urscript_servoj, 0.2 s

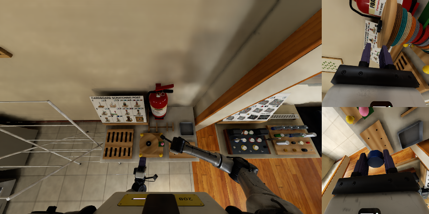R joints 10 30 -69 111 20 -87 0, 234 -96 255, 0 0 -100, 94 -35 0, 39. L joints -28 22 -54 82 -125 -68 45, 146 124 250, 100 -9 0, 0 -1 -100, 24. Torso joints 699. Base. Head 0 69. Camera 216 0 1074, 36 0 -93, 0 -100 0
servoj([0.1805, 0.5193, -1.2091, 1.9400, 0.3444, -1.5154, 0.0050]) # right
rq_move(149) # right
servoj([-0.4952, 0.3772, -0.9354, 1.4294, -2.1813, -1.1872, 0.7882]) # left
rq_move(189) # left
set_torso([0.699])
set_base([0.000, 0.000, 0.0000])
set_head([0.0014, 1.2014])

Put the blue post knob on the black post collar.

servoj([0.1916, 0.4188, -1.1967, 1.9617, 0.3262, -1.6366, 0.0893]) # right
rq_move(163) # right
set_base([0.000, 0.000, 0.0002])
